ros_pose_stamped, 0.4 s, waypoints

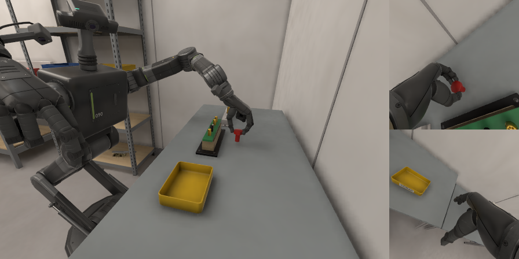R 425 -401 207, 0 0 -100, 100 0 0, 96, tips 15 -12 123, 23 106 124, 6 106 125, -10 40 66, -21 39 60. L 648 114 64, -1 0 -100, -99 -14 1, 27, tips 16 -26 124, 24 -69 125, 6 -68 125, -10 -43 56, -22 -42 51. Base. Camera 726 -554 351, -33 85 -40, 93 36 0
right_pose: {position: {x: 0.4246, y: -0.4012, z: 0.2072}, orientation: {x: -0.707, y: -0.707, z: 0.000, w: 0.002}}
right_gripper: {position: 0.0960}
right_thumb: {thumb_x: 0.0150, thumb_y: -0.0123, thumb_z: 0.1230}
right_index: {index_x: 0.0232, index_y: 0.1055, index_z: 0.1243}
right_middle: {middle_x: 0.0059, middle_y: 0.1063, middle_z: 0.1253}
right_ring: {ring_x: -0.0097, ring_y: 0.0399, ring_z: 0.0664}
right_little: {little_x: -0.0208, little_y: 0.0385, little_z: 0.0597}
left_pose: {position: {x: 0.6479, y: 0.1136, z: 0.0640}, orientation: {x: 0.756, y: -0.655, z: -0.003, w: 0.002}}
left_gripper: {position: 0.0275}
left_thumb: {thumb_x: 0.0160, thumb_y: -0.0258, thumb_z: 0.1241}
left_index: {index_x: 0.0242, index_y: -0.0689, index_z: 0.1253}
left_middle: {middle_x: 0.0058, middle_y: -0.0678, middle_z: 0.1248}
left_ring: {ring_x: -0.0101, ring_y: -0.0426, ring_z: 0.0557}
left_little: {little_x: -0.0219, little_y: -0.0418, little_z: 0.0510}
base: {forward: 0.0000, left: 0.0000, turn_left: 0.000}

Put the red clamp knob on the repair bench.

right_pose: {position: {x: 0.4244, y: -0.4018, z: 0.2071}, orientation: {x: -0.707, y: -0.707, z: 0.000, w: 0.002}}
right_thumb: {thumb_x: 0.0149, thumb_y: -0.0120, thumb_z: 0.1231}
right_index: {index_x: 0.0233, index_y: 0.1056, index_z: 0.1243}
right_middle: {middle_x: 0.0055, middle_y: 0.1063, middle_z: 0.1253}
right_ring: {ring_x: -0.0098, ring_y: 0.0403, ring_z: 0.0670}
right_little: {little_x: -0.0206, little_y: 0.0390, little_z: 0.0595}
left_pose: {position: {x: 0.6480, y: 0.1138, z: 0.0474}, orientation: {x: 0.741, y: -0.671, z: 0.001, w: 0.000}}
left_gripper: {position: 0.0127}
left_thumb: {thumb_x: 0.0160, thumb_y: -0.0338, thumb_z: 0.1221}
left_index: {index_x: 0.0232, index_y: -0.0649, index_z: 0.1243}
left_middle: {middle_x: 0.0058, middle_y: -0.0638, middle_z: 0.1238}
left_ring: {ring_x: -0.0106, ring_y: -0.0420, ring_z: 0.0561}
left_little: {little_x: -0.0215, little_y: -0.0418, little_z: 0.0511}
